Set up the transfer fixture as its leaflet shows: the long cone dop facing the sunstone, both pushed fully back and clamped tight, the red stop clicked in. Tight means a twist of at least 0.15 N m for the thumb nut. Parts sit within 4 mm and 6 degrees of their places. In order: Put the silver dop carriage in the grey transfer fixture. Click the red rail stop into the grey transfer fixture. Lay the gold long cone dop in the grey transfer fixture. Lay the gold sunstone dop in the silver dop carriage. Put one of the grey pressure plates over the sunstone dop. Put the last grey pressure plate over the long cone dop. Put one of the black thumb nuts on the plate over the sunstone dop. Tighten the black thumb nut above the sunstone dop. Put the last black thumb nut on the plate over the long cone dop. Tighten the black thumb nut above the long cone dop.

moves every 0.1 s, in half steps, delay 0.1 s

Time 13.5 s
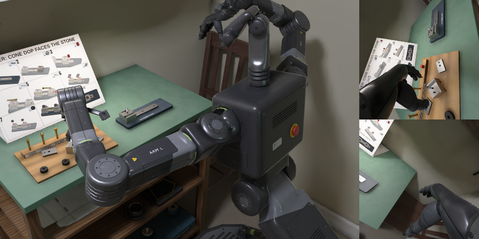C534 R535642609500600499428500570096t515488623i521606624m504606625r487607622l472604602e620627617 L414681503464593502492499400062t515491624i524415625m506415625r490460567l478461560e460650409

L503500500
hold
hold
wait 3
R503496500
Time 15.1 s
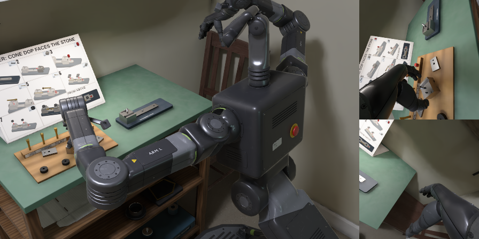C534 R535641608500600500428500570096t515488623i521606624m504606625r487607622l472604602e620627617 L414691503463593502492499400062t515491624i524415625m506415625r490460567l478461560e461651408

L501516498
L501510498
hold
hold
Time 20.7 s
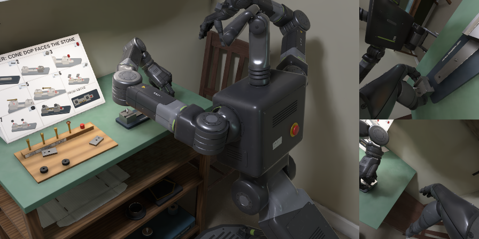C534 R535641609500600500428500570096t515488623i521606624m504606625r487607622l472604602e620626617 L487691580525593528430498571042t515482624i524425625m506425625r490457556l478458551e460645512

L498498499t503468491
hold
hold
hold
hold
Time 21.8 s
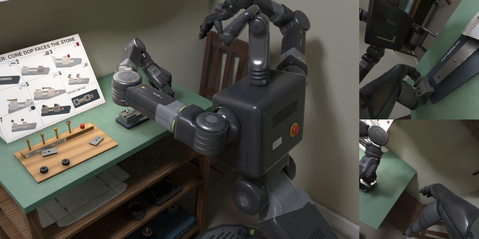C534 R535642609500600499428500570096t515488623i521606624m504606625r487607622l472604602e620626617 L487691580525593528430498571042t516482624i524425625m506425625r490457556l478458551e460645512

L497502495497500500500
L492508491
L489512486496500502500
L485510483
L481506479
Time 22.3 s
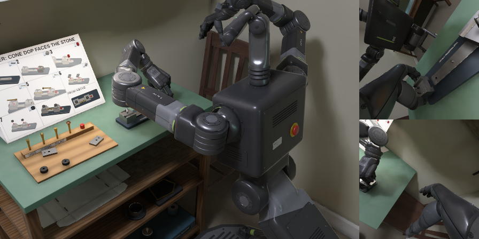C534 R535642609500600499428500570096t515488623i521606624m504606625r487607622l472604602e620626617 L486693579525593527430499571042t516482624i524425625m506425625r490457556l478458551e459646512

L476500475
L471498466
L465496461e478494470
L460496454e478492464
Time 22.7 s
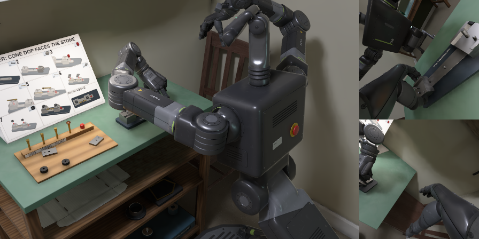C534 R535642609500600499428500570096t515488623i521606624m504606625r487607622l472604602e620626617 L481694575524593526430499571042t516482624i524425625m506425625r490457556l478458551e457647508

L460494454e478494464
L460494457e481498466
L466496462e484500472
L474496471e490500481
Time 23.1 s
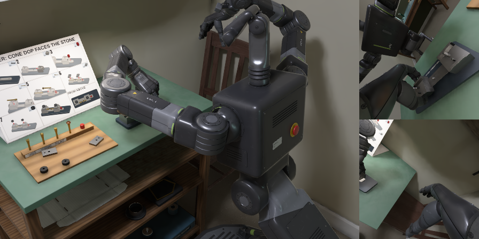C534 R535642609500600499428500570096t515488623i521606624m504606625r487607622l472604602e620626617 L473694567525593526430499571042t516482624i524425625m506425625r490457556l478458551e452646500

L482498481e493502489
Le495500496
hold
hold
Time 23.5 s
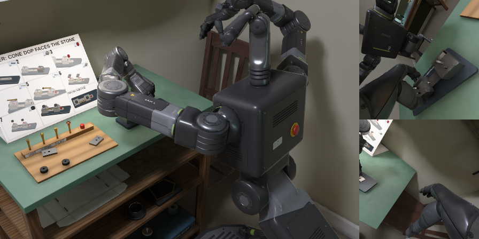C534 R536642609500600499428500570096t515488623i521606624m504606625r487607622l472604602e620626617 L471694564525593526430499571042t514482624i524425625m506425625r490457556l478458551e450646497

hold
L492496491t506468491
Lt503483497i499508499m500509498
Lt501500500i500499500m500501500
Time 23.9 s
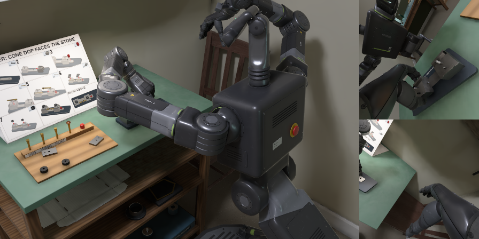C534 R535641609500600499428500570096t515488623i521606624m504606625r487607622l472604602e619626617 L471694564525593526430499571042t514482624i524425625m506425626r490457556l478458551e450646497

Lt500501500m500499500
Lt501501500i500499500m500499500
L501490498t500501500i500498500m500498500
L503476500t500502500i500498500m500498500
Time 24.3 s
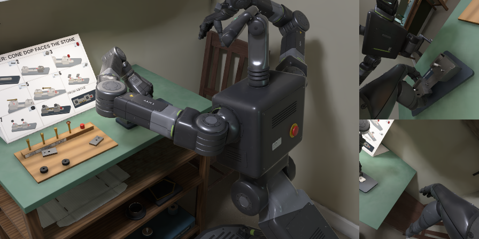C534 R535641609500600500428500570096t515488623i521606624m504606625r487607622l472604602e619627617 L469694563525593526429499571047t514484624i524423625m506423626r490457556l478458551e450646496

L503458500t501508500i500492500m500492499r500502504l500502503
L503446497
L501452496r500502507l501502506
L501472496i500499500r500500504l501500504
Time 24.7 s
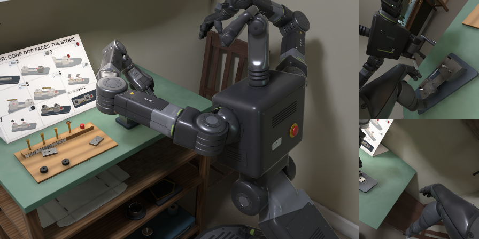C534 R535642609500600499428500570096t515488623i521606624m504606625r487607622l472604602e620627617 L470686563524593526430499571061t514491625i524415625m506415625r490459559l478460553e450643497

L500490497t501500500r500500504l501500502
Ll500500502
Lr500500502
hold
Lt500502500i499497500m500505499l501500501
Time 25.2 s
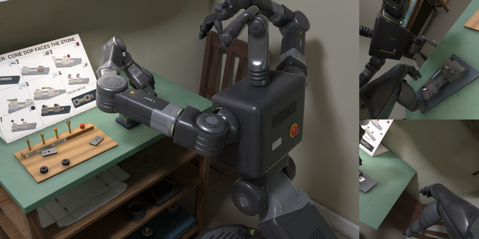C534 R535642609500600499428500570096t515488623i521606624m504606625r487607622l472604602e620627617 L469684563524593526430499571063t515492624i524415625m506414625r490459565l478460558e451642497

Lt500508501i497490501m499521490
Lt500515500i494487500m499535472r500501501
Lt500517498i494484498m500532458
Li497490498m500518467l500500501
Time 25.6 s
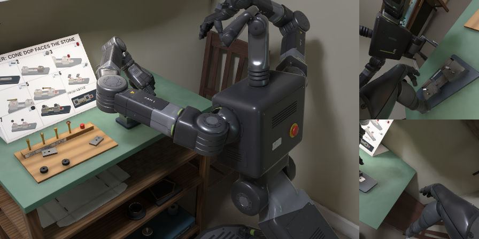C534 R535642609500600499428500570096t515488623i521606624m504606625r487607622l472604602e620627617 L470684563524593526430499571065t515504625i519403626m506445604r490459566l479461559e451642497

Li498495498m500506482
Li498499499m501501492
Lm501500495
Li499497499
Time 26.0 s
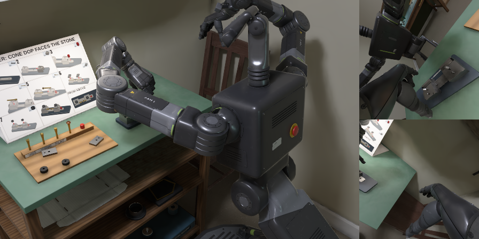C534 R535642609500600499428500570096t515488623i521606624m504606625r487607622l472604602e620627617 L470684563524593526430499571070t515512623i516398625m506456576r490460566l479461560e451642497

hold
hold
L488498490500482500500t500492501i500503501e492494481
L475498480499464502500t500487501i500510501
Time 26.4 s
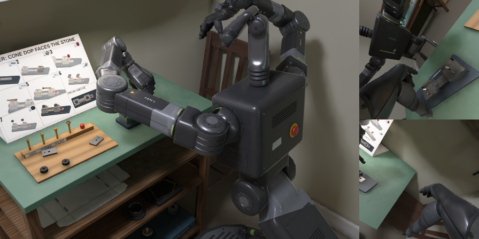C534 R535642609500600499428500570096t515488623i521606624m504606625r487607622l472604602e620627617 L469684563524593526429499571071t515512623i515395624m506456575r490460566l479461560e451642497

L458496469499444502500t500484501i500512501
L454498465497432500500t500487500i500512500
L448498463497424500500t500487500i500512500e474496402
L447498464497422500500t500486500i500512500e480492401
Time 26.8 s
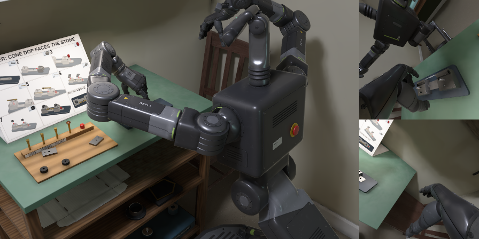C534 R535642609500600499428500570096t515488623i521606624m504606625r487607622l472604602e620626617 L461684558512594531408499539045t515493624i516410625m506456575r490460566l479461560e446642484

L448496463497422500500t500487500i500512500e487492402
L446494462497422500500t500490500i500512500e493496404
L446490462497422500500t500496500e499492409
L446494462497422500500t500495499i500507499m500501499r500500499l500500499e504492413
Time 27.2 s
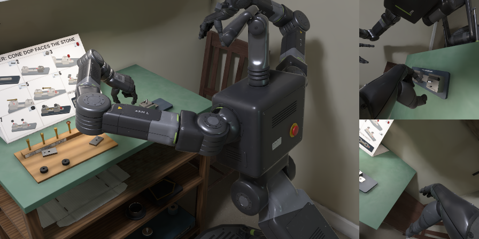C534 R535641609500600500428500570096t515488623i521606624m504606625r487607622l472604602e620626617 L450683552495595531401499487023t515478624i516426626m506456574r490460566l479461560e443640465

L447492464497422497500t500501500i499502500m500501500r500500501l500501500e507492421
L445490466498420499500t500498500i499503500r500500501e512488425
L445490466498420499500t501491498i501510498m500500499r500500499l500500499e514488432
L447490464498422499500t500499500i500502500m500499500r500500499l501500500e514486439
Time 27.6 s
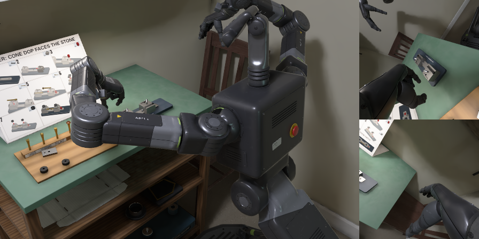C534 R535641609500600499428500570096t515488623i521606624m504606625r487607622l472604602e620627617 L439682546481596522421499439017t515476624i515431625m506457574r490460566l478461560e444638449

L447492464498422496500t500496499i501504499e516488449
L447496464498422496500t499503501i499496501r500500501l500500501e516486459
L447502467498422499500e515486463
L445506466498420499500e511488473
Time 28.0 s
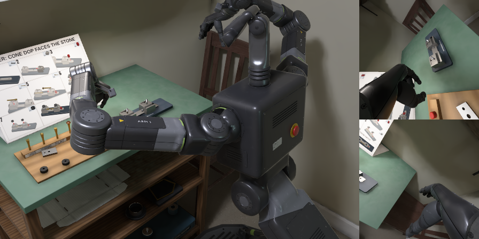C534 R535642609500600499428500570096t515488623i521606624m504606625r487607622l472604602e620626617 L428682539475596509462499407014t515473624i515434625m507456574r490460566l479461560e447636439

L448506468500424497500e509486482
R504500498 L451514468500428497500
L459516474500442500500
L468514482500456500500
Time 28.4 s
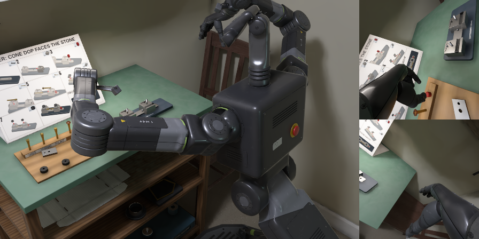C534 R535642609500600500428500570096t515488623i521606624m504606625r487607622l472604602e620626617 L417684533475597496511498401016t515474624i515432625m507456574r490460566l478461560e449634434

L483510489500474500500
L497506495
L503502497
L503502500500500500500
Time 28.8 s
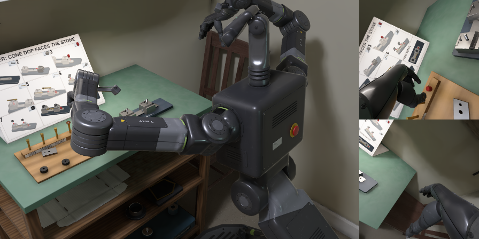C534 R535641609500600500428500570096t515488623i521606624m504606625r487607622l472604602e620626617 L414686531476597492526499404016t515474624i515432625m507456574r490460566l478461560e449634434

hold
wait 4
L503496500
L504496501
hold
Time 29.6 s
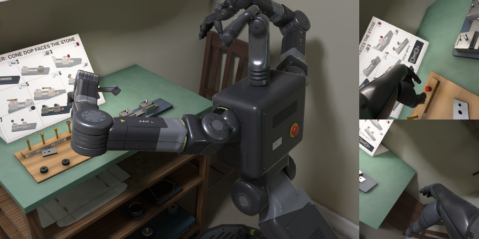C534 R535641609500600500428500570096t515488623i521606624m504606625r487607622l472604602e620626617 L414687531477597492526499404016t515474624i515432625m507456574r490460566l478461560e448634435

hold
hold
L503514500
L503530500502498501500
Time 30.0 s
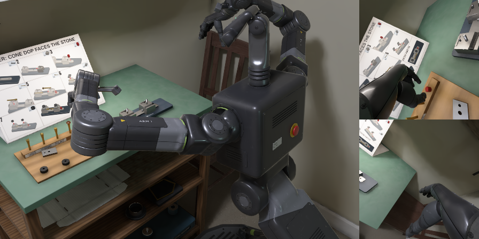C534 R535642609500600500428500570096t515488623i521606624m504606625r487607622l472604602e620626617 L414687531476597492526499404016t515474624i515432625m507456574r490460566l478461560e448634435

L503536500
L501526498
L501514498
L501508498
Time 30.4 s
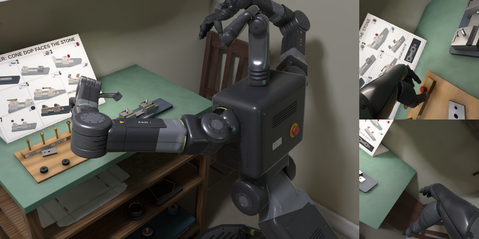C534 R535642609500600500428500570096t515488623i521606624m504606625r487607622l472604602e620626617 L414693532476597493527499404016t515474624i515432625m507456574r490460566l478461560e448636435

hold
L500500497
hold
hold
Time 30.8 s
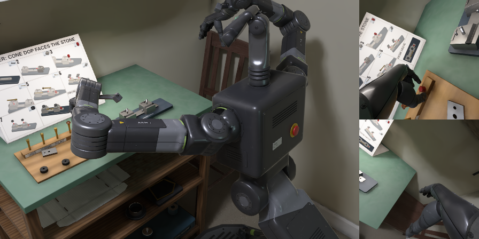C534 R535641609500600500428500570096t515488623i521606624m504606625r487607622l472604602e620626617 L414694531476597493527499404016t515474624i515432625m507456574r490460566l478461560e448636435

hold
L501498498
L501500496499502502500
hold
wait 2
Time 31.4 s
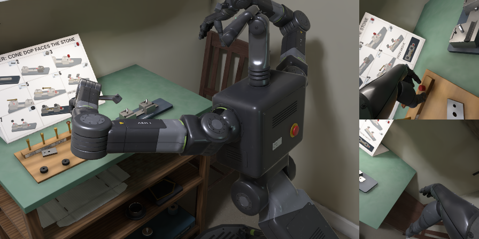C534 R535641609500600500428500570096t515488623i521606624m504606625r487607622l472604602e620626617 L414694531475597492526499404016t515474624i515432625m507456574r490460566l478461560e448636434

Lt500498500i500503500
Lt500495500i500505500
hold
Lt500496500i500505500
Lt500497500i501505500
Lt500497500i501505500
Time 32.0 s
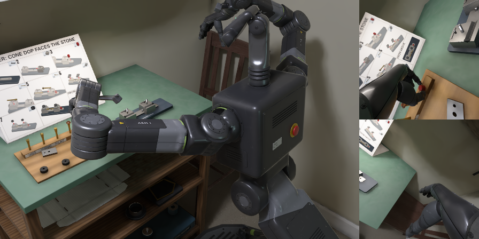C534 R535642609500600500428500570096t515488623i521606624m504606625r487607622l472604602e620626617 L414694531475597492526499404008t515470624i515437625m507456574r490460566l478461560e448636434

Lt500497500i501505500
Lt500497499i500504499r500500499
Lt501491497i501510496m500500498r500500497l501499498
Lt502485495i503516494m500500497
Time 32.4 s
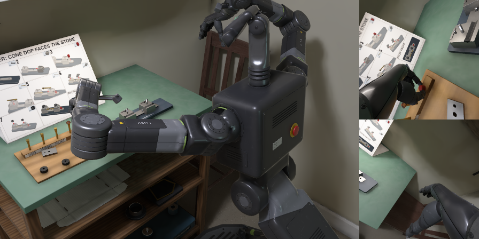C534 R535642609500600500428500570096t515488623i521606624m504606625r487607622l472604602e620626617 L414694531475597492526499404005t515468624i516440626m506456574r490460566l478461560e448636434

Lt502484495i503515494m500500497r500500497l501500497
Lt502484495i503516494m500500497r500500497l500500497
Lm500500497r500500497
Lm500500497r500500497l500500498
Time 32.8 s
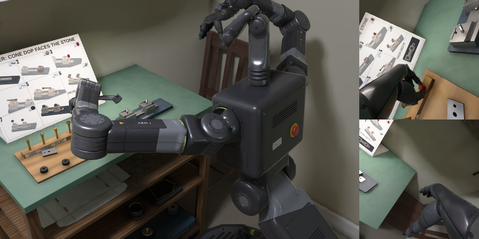C534 R535642609500600500428500570096t515488623i521606624m504606625r487607622l472604602e620626617 L414694531475597492526499404003t515467624i517442625m507456570r490460562l479460556e448636434

Lm500500497r500500497l501499498
hold
L501496498m500500497r500499498l500499498
L503486500e502490504
L503474503m500500497r499499498l500500498e502486504
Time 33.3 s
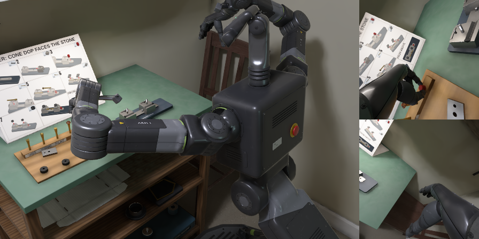C534 R535642609500600500428500570096t515488623i521606624m504606625r487607622l472604602e620626617 L414694531475597492526499404003t515467624i517442625m507456566r490460558l479459553e448636434

L504460501e503484503
L504454501
L504470498m500499499r500498499l500499499
L503486500
